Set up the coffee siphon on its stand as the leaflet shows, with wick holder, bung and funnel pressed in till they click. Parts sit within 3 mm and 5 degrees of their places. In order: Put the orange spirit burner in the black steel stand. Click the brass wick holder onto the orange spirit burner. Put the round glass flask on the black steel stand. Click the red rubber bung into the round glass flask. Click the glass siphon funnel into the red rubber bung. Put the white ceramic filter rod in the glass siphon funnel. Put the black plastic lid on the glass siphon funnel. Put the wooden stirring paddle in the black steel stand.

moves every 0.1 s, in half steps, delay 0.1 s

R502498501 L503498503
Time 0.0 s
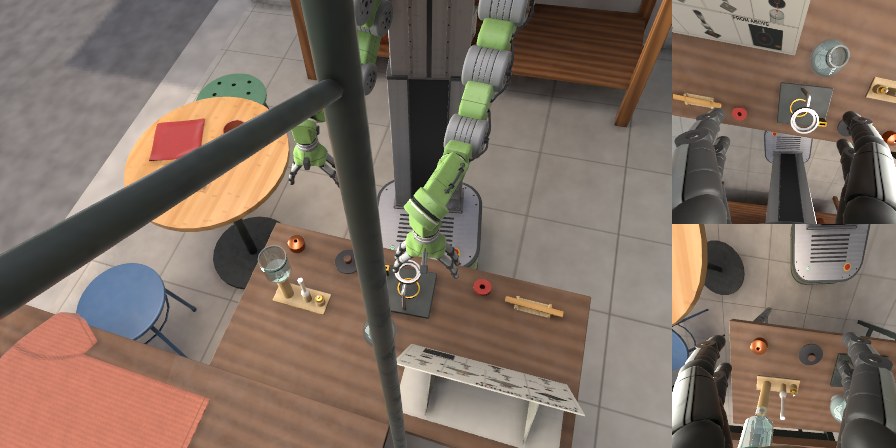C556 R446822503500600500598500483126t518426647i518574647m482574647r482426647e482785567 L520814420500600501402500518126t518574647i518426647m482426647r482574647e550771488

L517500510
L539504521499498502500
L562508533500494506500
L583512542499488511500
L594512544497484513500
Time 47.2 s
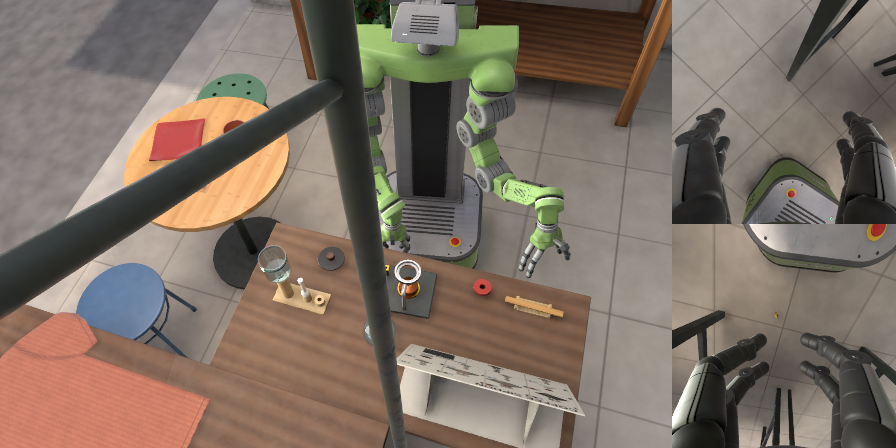C556 R498939505499600492600500495037t519474647i518526647m482526647r482474647e484906580 L619915470505595471409492459126t518574647i518426647m482426647r482574647e588895548

R500542500e500544500 L501540502e500544500
R500544500e500544500 L501542502e500544500
R499542502e500544500 L499542502e500544500
R499542502e500544500 L500542500e500544500
R501542502e500542500 L500542500e500542500
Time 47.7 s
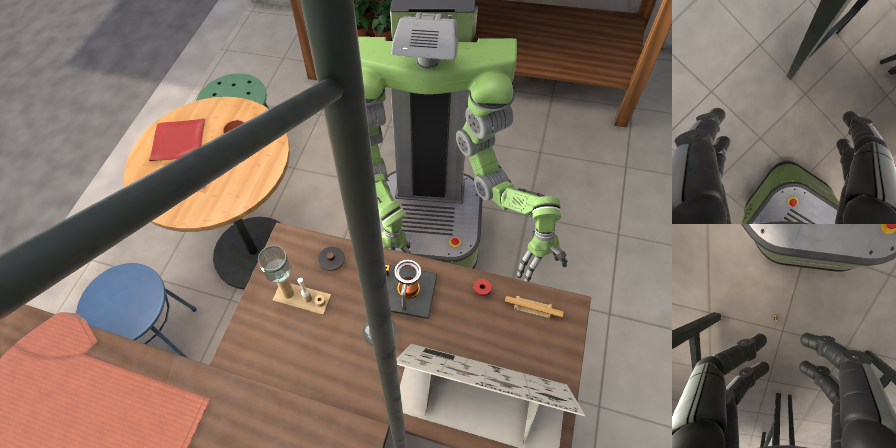C556 R498951506499600492600500495037t519474647i518526647m482526647r482474647e484918580 L619926470505595471409492459126t518574647i518426647m482426647r482574647e588907548

R500540500e500540500 L501540502e500542500
R500540500e500540500 L499538502e500542500
R501538502e500540500 L499538502e500540500
R501534502e499540498 L500534500e500536500
R498528501e501536498 L500526500e501532498
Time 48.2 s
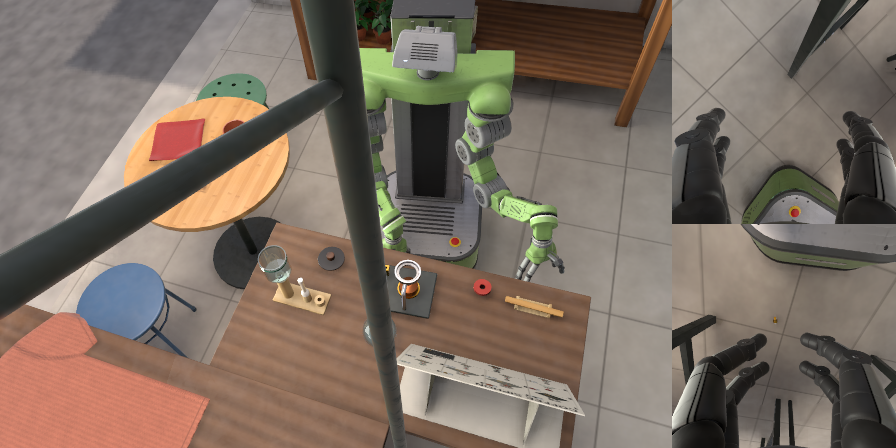C556 R498962506499600492600500495037t519474647i518526647m482526647r482474647e484929580 L619938470505595471409492459126t518574647i518426647m482426647r482574647e588919548

R498522501e501526498 L501520502e501526498
R500514500e500516500 L501512502e500518500
R501506502e500508500 L499506502e500508500
hold
hold
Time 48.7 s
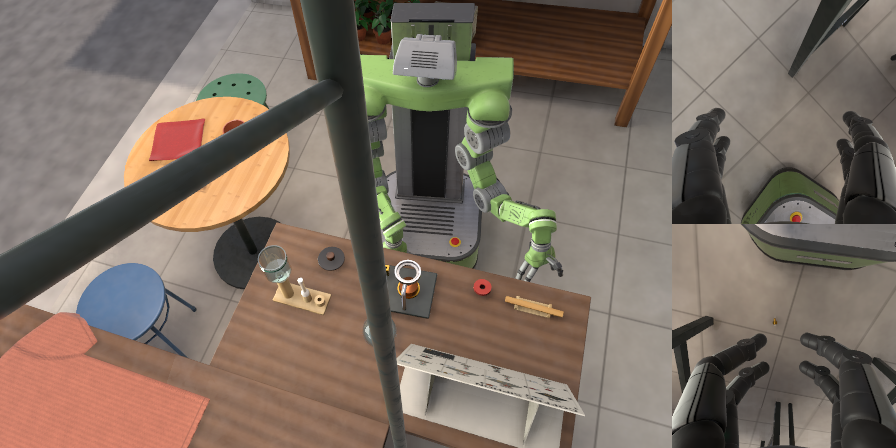C556 R498967506499600492600500495037t519474647i518526647m482526647r482474647e484935580 L619943471505595471409492459126t518574647i518426647m482426647r482574647e588924547

L500500500
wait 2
R500504500e500504500 L501502502e500504500
R500512500e500512500 L501512502e500512500
R501524502e500524500 L501524502e500524500
R501536502e499534502 L498536501e499534502
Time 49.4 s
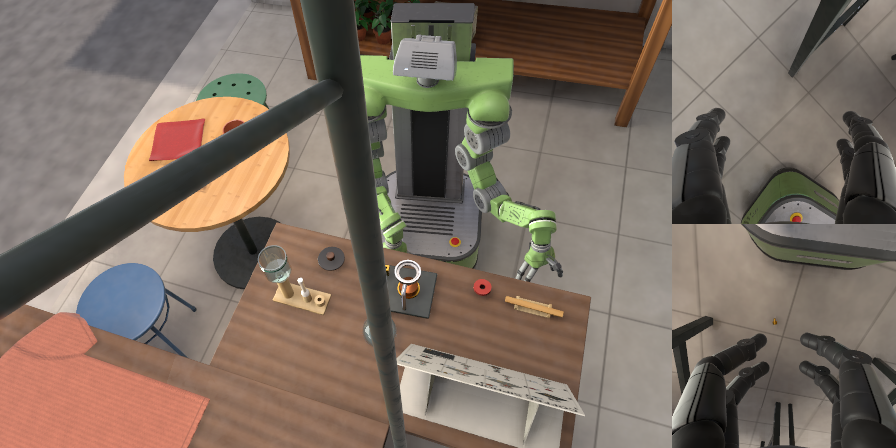C556 R498968505499600492600500495037t519474647i518526647m482526647r482474647e484936580 L619944470505595471409492459126t518574647i518426647m482426647r482574647e588925547

R498546501e499540504 L498544501e499540502
R498546501e499542502 L501544502e499542502
R501542502e500542500 L501540502e500542500
R501538502e500540500 L499538502e500542500
R500538500e500540500 L498538501e500542500
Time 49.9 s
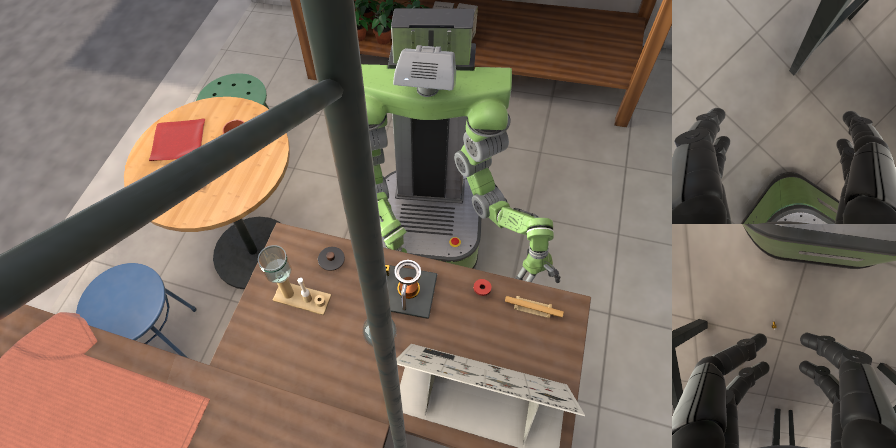C556 R498980506499600492600500495037t519474647i518526647m482526647r482474647e484947580 L619955471505595471409492459126t518574647i518426647m482426647r482574647e588936548

R500540500e500540500 L500540500e500540500
R500538500e500540500 L500538500e500538500
R499538502e500540500 L501538502e500540500
R499540502e500540500 L501538502e500542500
R500540500e500540500 L501538502e500540500
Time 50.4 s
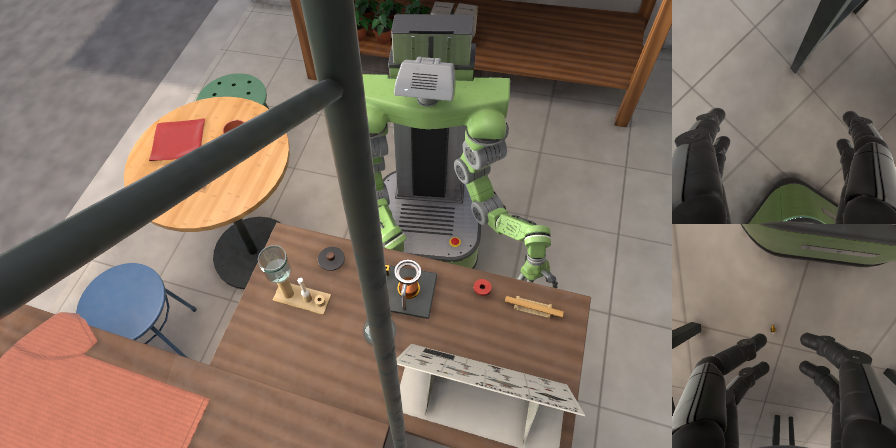C556 R498990506499600492600500495037t519474647i518526647m482526647r482474647e484957580 L619966470505595471409492459126t518574647i518426647m482426647r482574647e588947548

R500540500e500540500 L500538500e500540500
R500538500e500540500 L498538501e500540500
R501538502e500540500 L498538501e500540500
R500536500e500540500 L501536502e500538500
R500530500e499536498 L501530502e501536498
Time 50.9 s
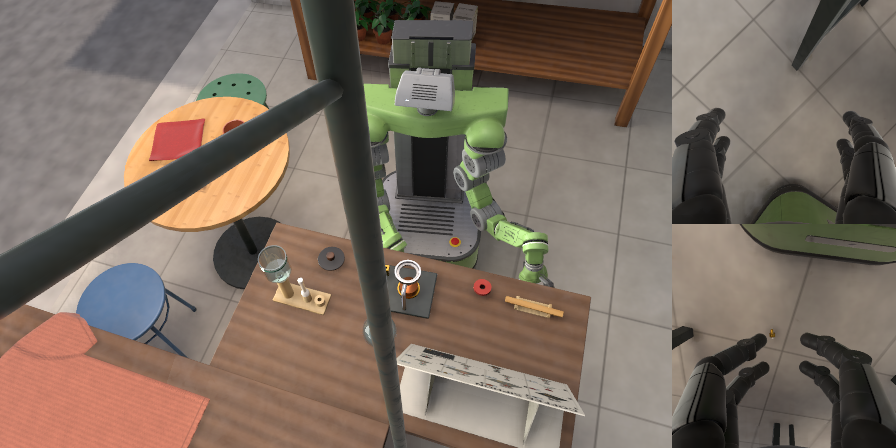C556 R498999506499600492600500495037t519474647i518526647m482526647r482474647e484968580 L619977470505595471409492459126t518574647i518426647m482426647r482574647e588958548

R500518500e501528498 L501520502e501526498
L500506500
hold
hold
hold
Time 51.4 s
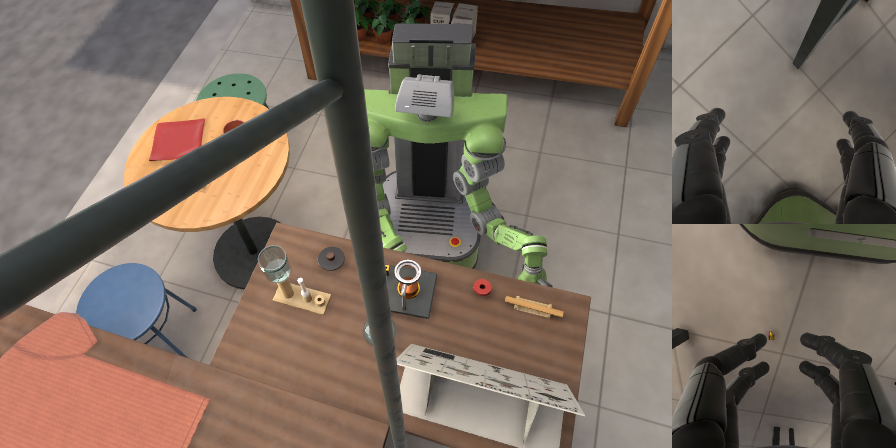C556 R498999506499600492600500495037t519474647i518526647m482526647r482474647e484974580 L619981470505595471409492459126t518574647i518426647m482426647r482574647e588963547

hold
R493528489504500499500
R485554475508500500500
R481564468510502499500
R481564468510502499500
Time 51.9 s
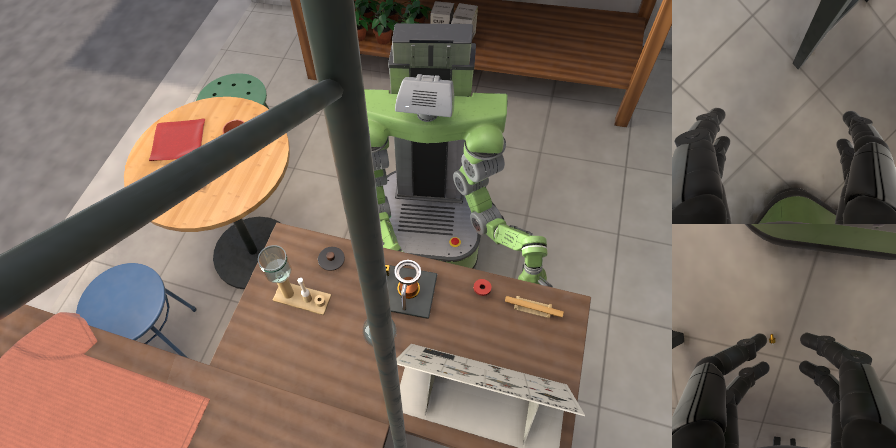C556 R496999502500600496600500495037t519474647i518526647m482526647r482474647e484975577 L619981470505595471409492459126t518574647i518426647m482426647r482574647e588963547

R482564470510502499500
R482564470510500499500
R484560471510500499500
R485558473508502500500
R485556475508502498500
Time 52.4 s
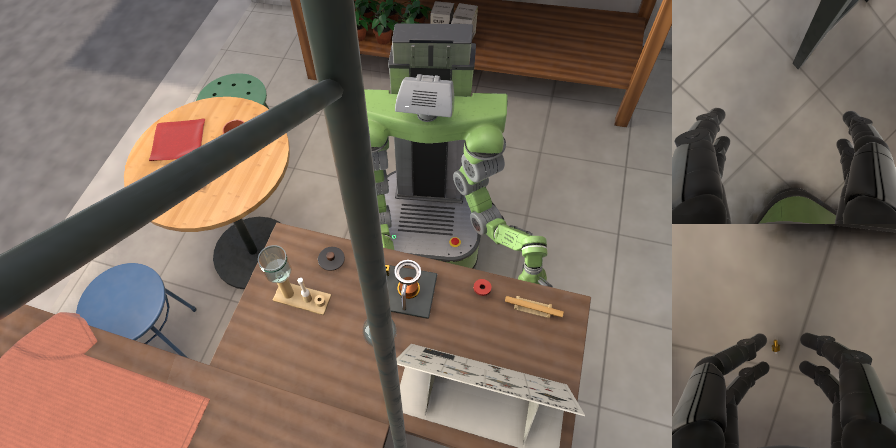C556 R492999494500600507600500494037t519474647i518526647m482526647r482474647e485976567 L619981470505595471409492459126t518574647i518426647m482426647r482574647e588963547

R485556475508500498500
R487554474508500500500
R487552474506502500500
R488550476506502500500
R488548476506500500500
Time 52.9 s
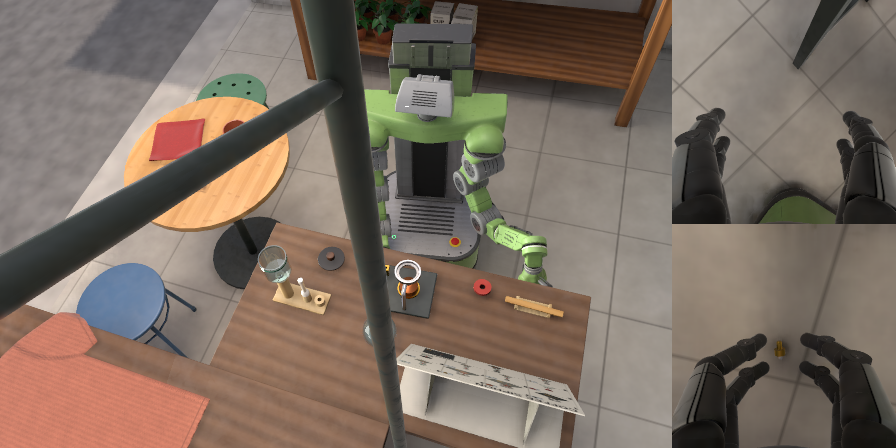C556 R488999488501599516600500492037t519474647i518526647m482526647r482474647e485974555 L619981470505595471409492459126t518574647i518426647m482426647r482574647e588963547

R490544478506500498500
R491536482504500499500
R495520489502500499500
R499506496
hold
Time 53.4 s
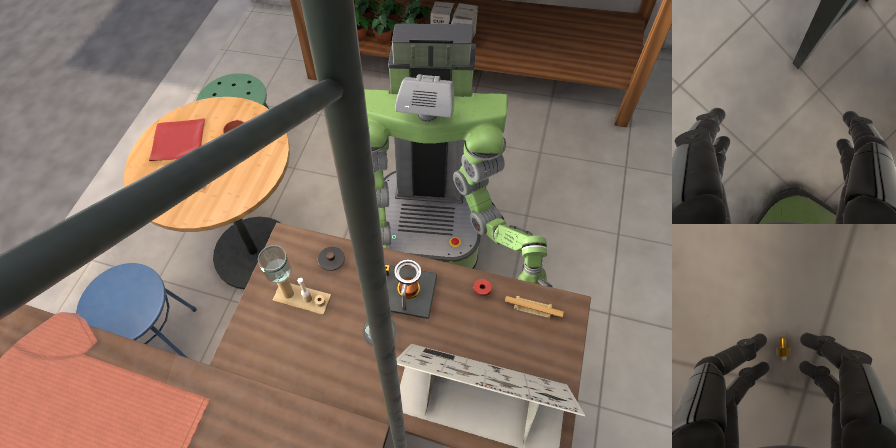C556 R486999483502598521600500493037t519474647i518526647m482526647r482474647e484970543 L619981470505595471409492459126t518574647i518426647m482426647r482574647e588963547

hold
hold
hold
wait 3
R501516504500498500500
R502532506500496500500
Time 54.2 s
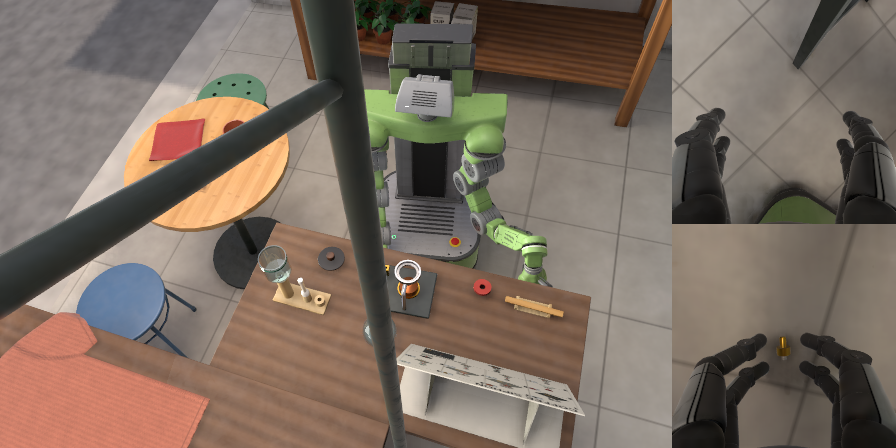C556 R486999483502598521600500493037t519474647i518526647m482526647r482474647e484970544 L619981470505595471409492459126t518574647i518426647m482426647r482574647e588963547

R502536508500496500500
R500530506
R500522506498498501500
R499516504498496501500
R499510504
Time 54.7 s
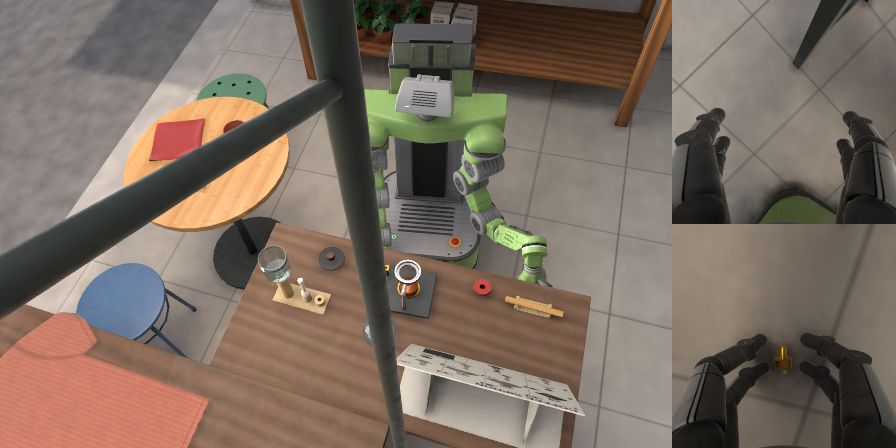C556 R486999485501598521600500496037t519474647i518526647m482526647r482474647e485969541 L619981470505595471409492459126t518574647i518426647m482426647r482574647e588963547

hold
hold
Rt500504500i500496500m500497500r500503500
Rt500510500i500491500m500492500r500509500
Rt500507500i500494500m500494500r500506500
Rt500505498i500492498m500493498r500507498
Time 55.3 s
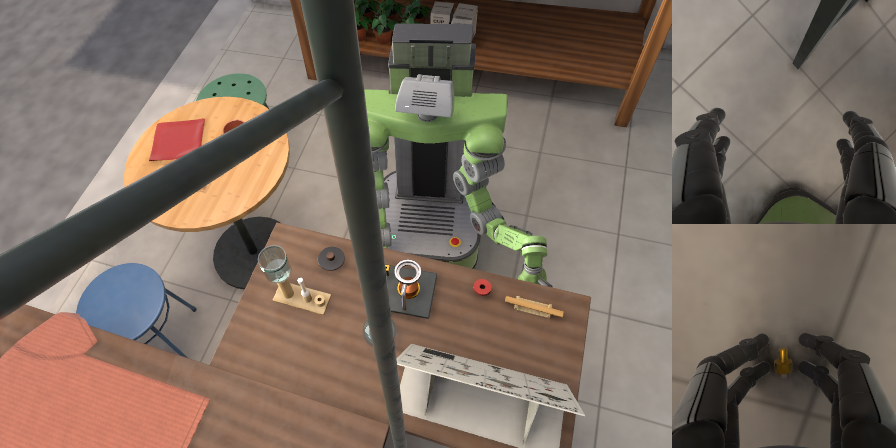C556 R486999485501598521600500497029t519478647i518523647m482523647r482477647e485969541 L619981470505595471409492459126t518574647i518426647m482426647r482574647e588963547

Rt500503500i500497500m500498500r500502500
Rt500504500i500495500m500496500r500504500
Rm500497501r500499501
Rt500501500i500499500m500499500r500501500
Rt500503499i500496498m500496498r500506498
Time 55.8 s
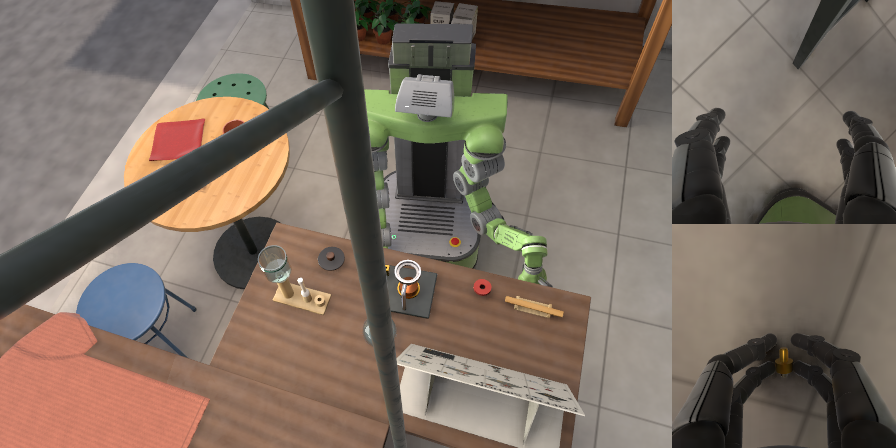C556 R486999485501598521600500497014t519486647i518515647m482517647r482482647e485969541 L619981470505595471409492459126t518574647i518426647m482426647r482574647e588963547

R500492500t500506497i500491496m500491496r500511496
R501482498t500508496i500488495m500488495r500514494
R501476496r500513495
R500474494i500496498
R498472494t500502500
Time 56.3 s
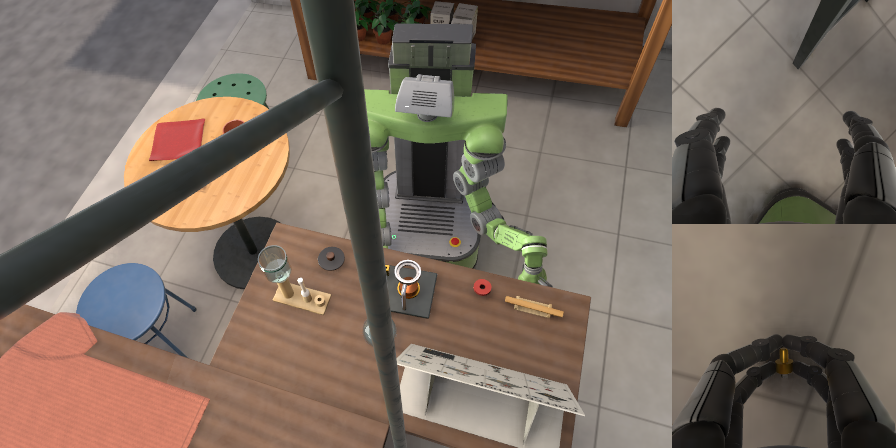C556 R486999485501598521600500497000t519492643i518505643m482516646r482484646e485969543 L619981470505595471409492459126t518574647i518426647m482426647r482574647e588963547

R498470494i500498499
R499480496
hold
Rt500493503i500508504m500497501r500503501
hold
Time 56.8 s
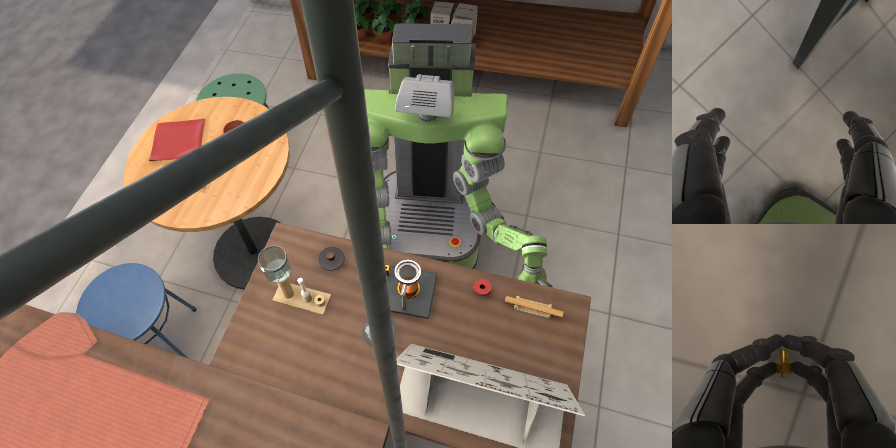C556 R486999484501598521600500497000t519493644i518506643m482516646r482484646e485970544 L619981470505595471409492459126t518574647i518426647m482426647r482574647e588963547

Rm500496501r500504501
Rm500495500r500505499
Rm500494499r500506499
Rr500506498
R499496502500498500500m500493498r500507498
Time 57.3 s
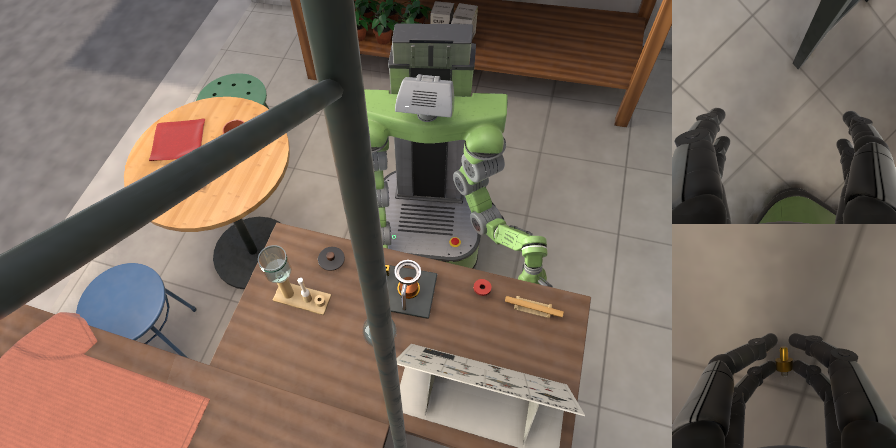C556 R486999484501598521600500497012t519486647i518513647m482517648r482483648e485970543 L619981470505595471409492459126t518574647i518426647m482426647r482574647e588963547

R498484507500488500500m500493497r500508497
R493472514500478500500m500492497
R491462521500470500500r500508497
R488458524500464500500m500491497r500509497
R488456526500462500500m500491496r500509496
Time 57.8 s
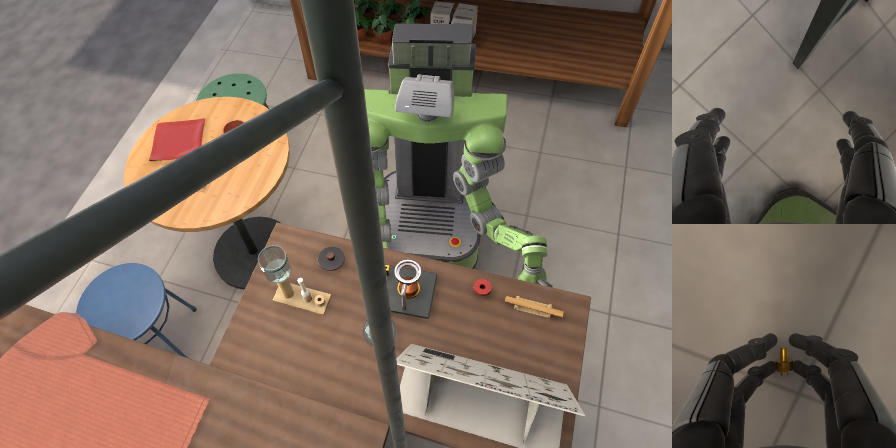C556 R484999486498598520599500511012t519486647i518513647m482517648r482483648e485972549 L619981470505595471409492459126t518574647i518426647m482426647r482574647e588963547

R486454526502462499500m500490496r500510496
R486454526502460501500m500490496
R484454525502460501500r500511496
R484454525502462499500m500489496
R484454525502462499500r500511495
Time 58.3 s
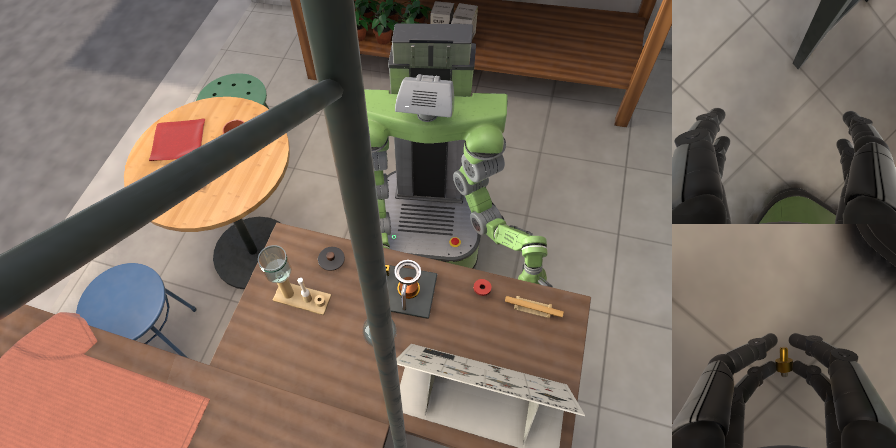C556 R481999493490598518589500545012t519486647i518513647m482516647r482484647e485974559 L619981470505595471409492459126t518574647i518426647m482426647r482574647e588963547

R486456524501462502500m500488495r500512495
R486456524501462502500
R486456526502460501500r500513495
R486456526502460499500m500487495
R486456526502462499500
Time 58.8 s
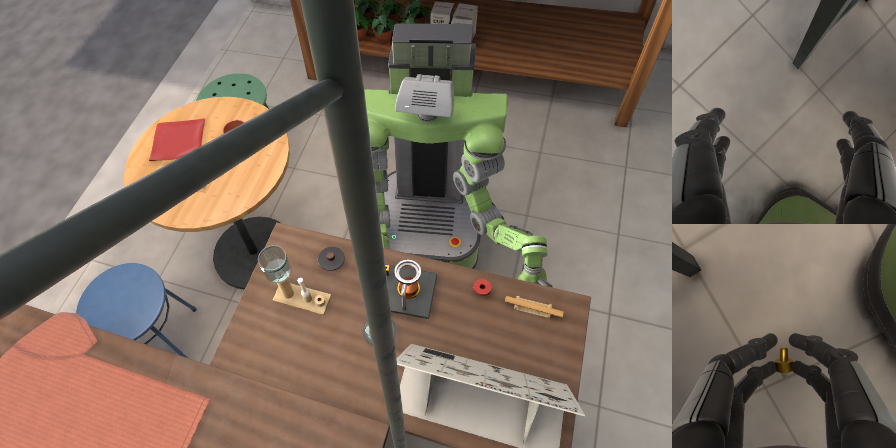C556 R476999499484598514568501574012t519486647i518513647m482516647r482484647e484974567 L619981470505595471409492459126t518574647i518426647m482426647r482574647e588963547

R486454526500462500500r500514495
R488454526501462502500m500486495
R488454526502462501500r500515495
R486454526502462499500m500485494r500515494
R486456526500462500500
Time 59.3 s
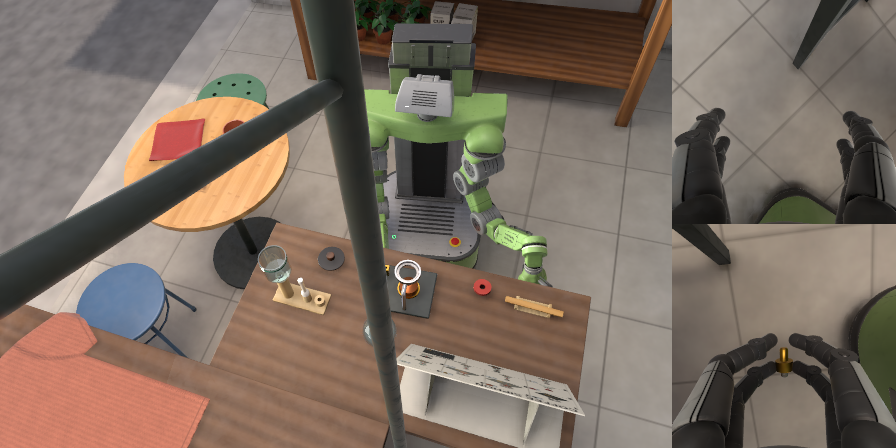C556 R473999506480598507537500593012t519486647i518513647m482516647r482484647e484971576 L619981470505595471409492459126t518574647i518426647m482426647r482574647e588963547

R484456527500464500500r500516494
R484458525502464501500m500484494
R487466520502470501500
R491476515500478500500m500483494r500517494
R496486507500488500500
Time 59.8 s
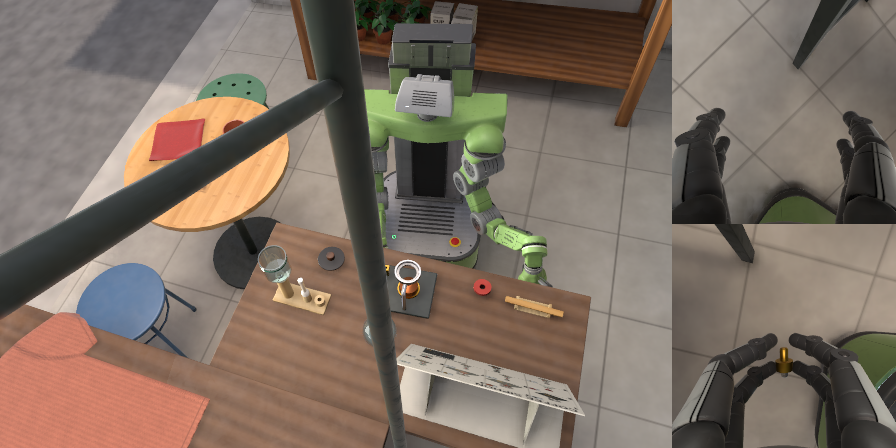C556 R469999513479598501505500600012t519486647i518513647m482516647r482484647e484966585 L619981470505595471409492459126t518574647i518426647m482426647r482574647e588963547

Rm500483493r500518493
Rm500482493
hold
Rr500519493
Rr500519492
Rm500481492
R501496502r500520492 L501496502
R501490502m500480492 L501490502
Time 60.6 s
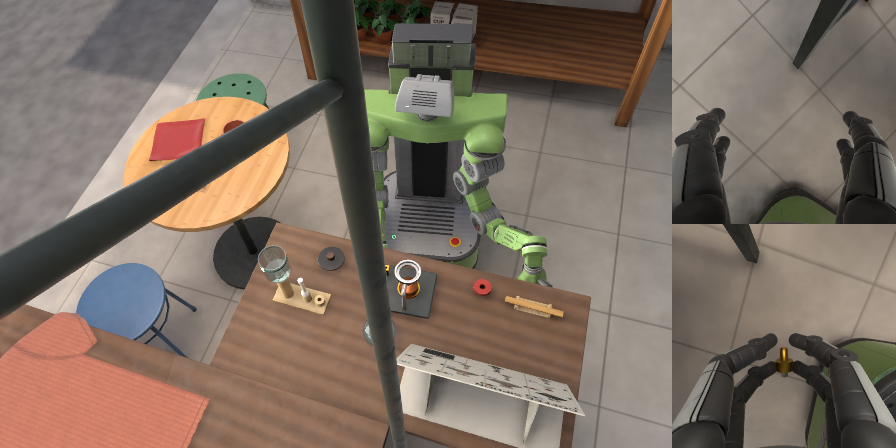C556 R469999513479598500500500600012t519486647i518513647m482516647r482484647e484966586 L619981470505595471409492459126t518574647i518426647m482426647r482574647e588963547

R500484500e500466506 L498482501e500484500
R500476500r500520491e500460506 L498476501e498476501
R500470500r500521491e501464502 L500470500e500468500
R498466501m500479491e500466500 L501466502e500466500
R500456500e500458500 L500456500e500458500
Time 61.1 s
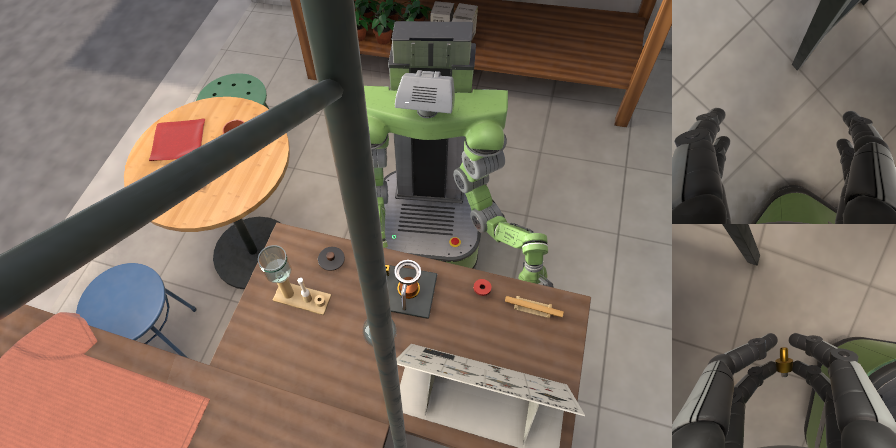C556 R469996513479598500500500600012t519486647i518513647m482516647r482484647e484959587 L619976470505595471409492459126t518574647i518426647m482426647r482574647e588958547

R501452502m500478491e501452502 L500452500e500452500
R500448500r500522490e500448500 L500446500e500448500
R500442500e500446500 L501442502e500446500
R501440502m500478490e499446498 L501440502e501446498
R501446502m500477490r500523490e500450500 L501444502e501450498
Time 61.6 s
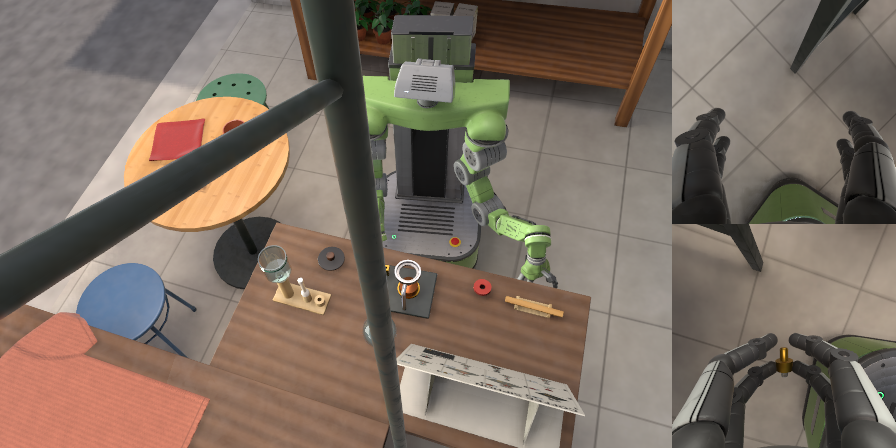C556 R469983513479598500500500600012t519486647i518513647m482516647r482484647e484946587 L619963470505595471409492459126t518574647i518426647m482426647r482574647e588945547

R500452500e500454500 L498452501e500454500
R500456500r500523489e500456500 L500456500e500456500
R500456500m500476490e500456500 L501456502e500456500
R501456502m500476489r500524489e500456500 L501454502e500456500
R499454502e500456500 L498454501e500456500
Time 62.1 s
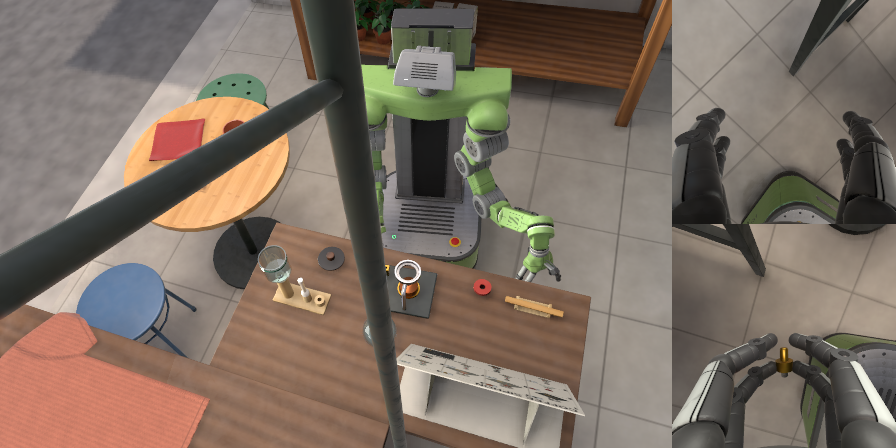C556 R469970513479598500500500600012t519486647i518513647m482516647r482484647e484933586 L619950470505595471409492459126t518574647i518426647m482426647r482574647e588932547

R499454502m500475489e500456500 L500454500e500454500
R500456500e500456500 L501456502e500456500
R500456500r500525489e500456500 L501454502e500456500
R500456500m500475488r500525488e500456500 L500454500e500456500
R501454502m500474488e500456500 L500454500e500456500
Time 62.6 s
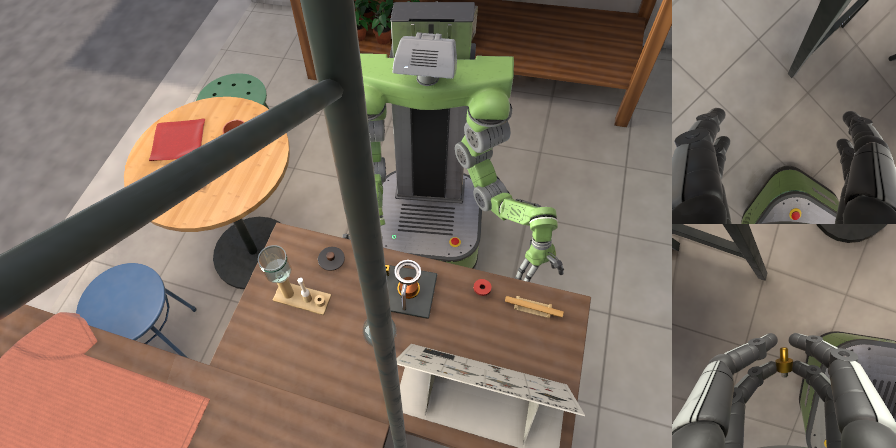C556 R469958513479598500500500600012t519486647i518513647m482516647r482484647e484921587 L619938470505595471409492459126t518574647i518426647m482426647r482574647e588920547

R501456502e500456500 L499456502e500458500
R500458500e500458500 L499458502e501458502
R500456500r500526488e500456500 L501456502e500456500
R501452502m500473487e500454500 L500452500e500454500
R499454502r500526487e500456500 L500454500e500456500
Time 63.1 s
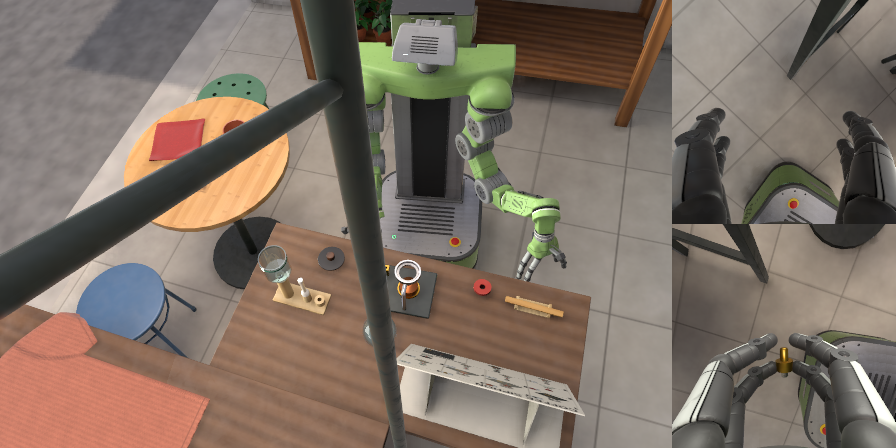C556 R469946513479598500500500600012t519486647i518513647m482516647r482484647e484909586 L619926471505595471409492459126t518574647i518426647m482426647r482574647e588909547

R499456502e500458500 L499456502e500458500
R500458500m500472487r500527487e500458500 L501456502e500458500
R500456500e500456500 L500454500e500456500
R501456502m500472486e500456500 L500454500e500456500
R501454502e500456500 L501454502e500456500
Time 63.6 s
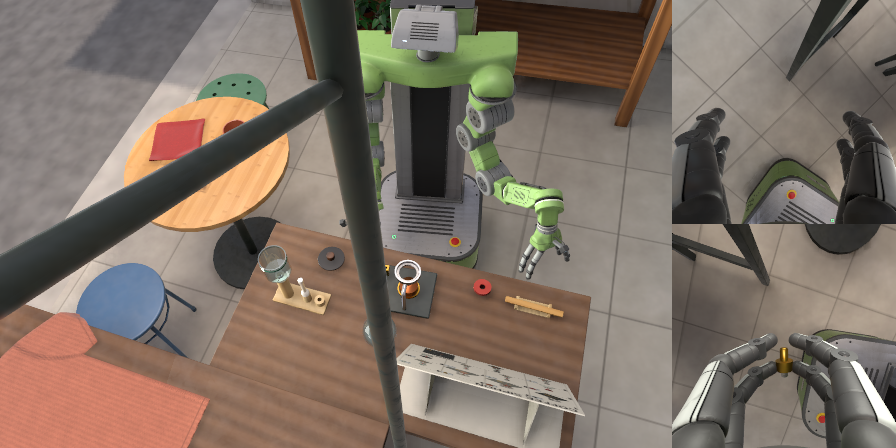C556 R469934513479598500500500600012t519486647i518513647m482516647r482484647e484898586 L619914470505595471409492459126t518574647i518426647m482426647r482574647e588897547

R501456502m500471486e500456500 L501456502e500458500
R498456501r500528486e500458500 L499456502e500458500
R498458501e500458500 L499458502e500458500
R500458500e500458500 L501458502e500458500
R501456502m500471485e500458500 L500456500e500458500
